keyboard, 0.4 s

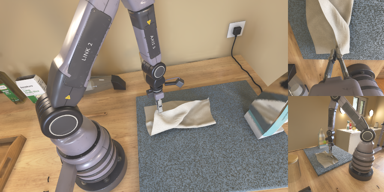R -18 527 441, 1 100 0, 33 0 -94, 2. Camera 651, -11 71 69, 99 15 0

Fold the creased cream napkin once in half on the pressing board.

> a24 f17 w41 e13 x1
